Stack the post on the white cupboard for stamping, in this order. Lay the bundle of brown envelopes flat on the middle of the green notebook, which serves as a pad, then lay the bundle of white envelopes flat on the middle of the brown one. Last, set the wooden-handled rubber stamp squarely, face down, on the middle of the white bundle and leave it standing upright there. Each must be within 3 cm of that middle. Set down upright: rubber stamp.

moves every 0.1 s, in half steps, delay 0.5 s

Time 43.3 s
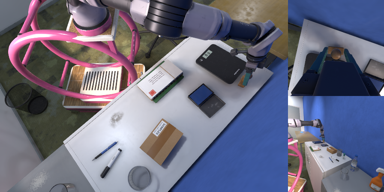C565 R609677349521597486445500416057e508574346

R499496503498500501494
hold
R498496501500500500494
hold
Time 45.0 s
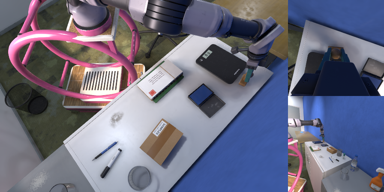C565 R609672349522597486445500416030e507571346

R418478505500506500500
R413480504501506502500
R411482503501506502500
R410484506500508500500e445450481
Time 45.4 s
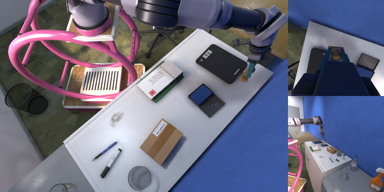C565 R604662349521597486445500417030e502562342

R410484506500508500500
R410484506501506502500
R410486506501506502500
R410490508500506500500e448458495
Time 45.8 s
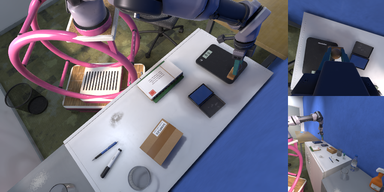C565 R587658350521597485441500419030e491549338

R410494508500506500500
R410496506501506502500
R410498506501506502500e452466500
R410500508500508500500
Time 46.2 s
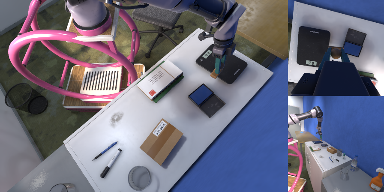C565 R567655351520597484437500423030e479537335

R410502508500508500500e454474499
R410500508501506502500
R412502505501506502500e452478498
R417504507500506500500
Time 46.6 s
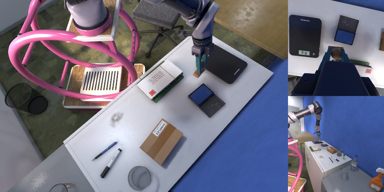C565 R548654352519597483433500425030e468528335

R423508507e461490494
R436514506500504500500
R448520504e480514482
R460524503
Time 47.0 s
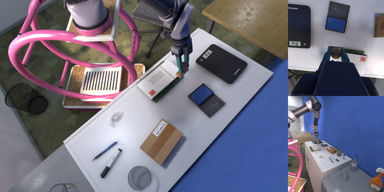C565 R528654353518597482429500429030e458521335

R471526503
R482520503
R488512503
R494504502498500501500
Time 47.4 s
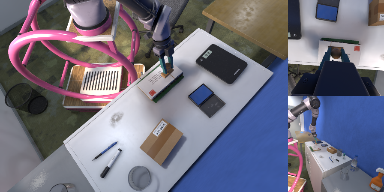C565 R512657354518597481427501432030e450519334

Re500506496
hold
hold
hold
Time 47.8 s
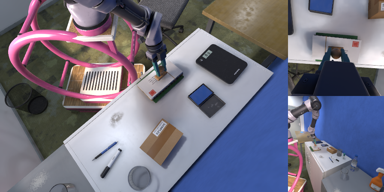C565 R506662354518597482427501432030e448524329

hold
R499498503
hold
hold
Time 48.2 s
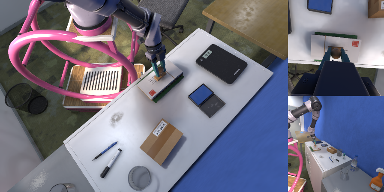C565 R505663354517597481427500432030e448525328

R499498503
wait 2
R499500503
R499504503
R496508501
R496510501
R499508503
R499506503
hold
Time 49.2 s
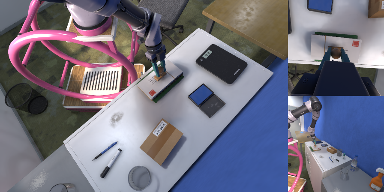C565 R505664354517597481427500432030e448526328

hold
R498502501500500500534
hold
hold
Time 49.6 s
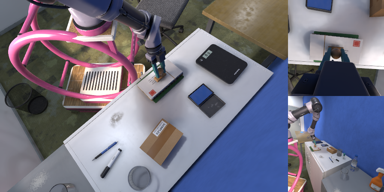C565 R505666354517597481427500432030e449528327

hold
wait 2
R499494503
R499486503
R498472501500500500509e486474514
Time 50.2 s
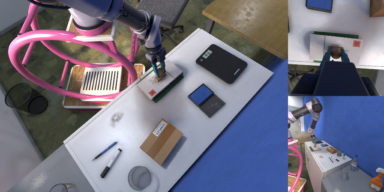C565 R505666354517597481427500432039e450528327

R500454500
R504442499502500499516e476440542
R505438496503500501500e474436547
R507434491504500505500e471436552
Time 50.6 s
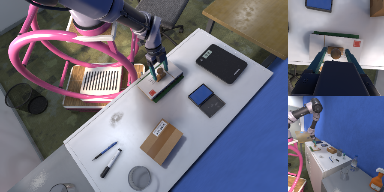C565 R505667354517597481427500432064e450528327

R512428487508500510500e469442551
R515424483511502511500
R517426484513500512500e461478516
R514436488513500510500
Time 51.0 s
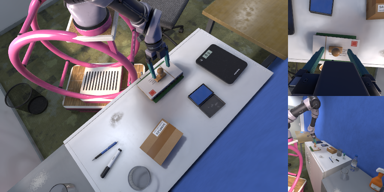C565 R506658354517597481427500432080e446519333

R508456493509500507500
R504474499506500504500
hold
R498496501
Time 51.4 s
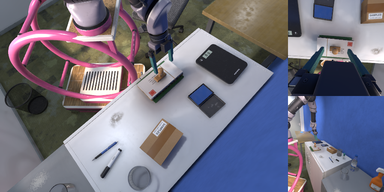C565 R508643351512598486426499433080e439506344

hold
hold
hold
hold
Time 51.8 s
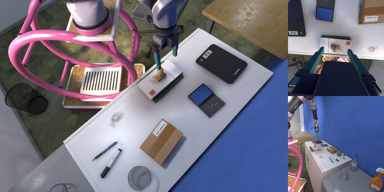C565 R511633349506600494426500432080e434505344

hold
hold
hold
hold
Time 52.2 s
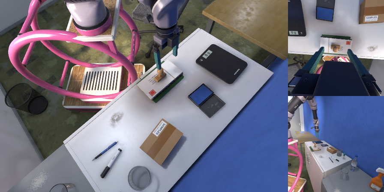C565 R511633349506600494426500433080e434506343

hold
hold
hold
hold
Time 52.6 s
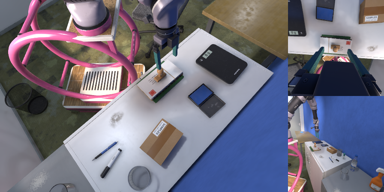C565 R511633349506600494426500433080e434506343

done
